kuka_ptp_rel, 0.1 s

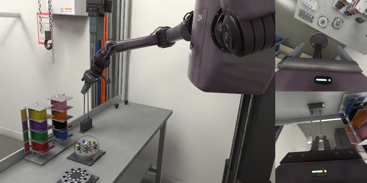R joints 50 69 -62 82 -47 -27 111, 589 -490 1040, 49 -21 -85, 39 92 0, 15. L joints 160 -4 -136 95 -28 65 -162, 443 -31 1364, 0 0 -100, 0 -100 0, 110. Torso joints 919. Base. Camera 312 738 1424, -1 -96 -29, -100 -1 6

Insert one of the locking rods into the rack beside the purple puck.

R: PTP_REL {A1 1.12, A2 0.74, A3 1.17, A4 1.19, A5 -2.71, A6 -0.11, A7 0.97}
R: GRIP(0.4)
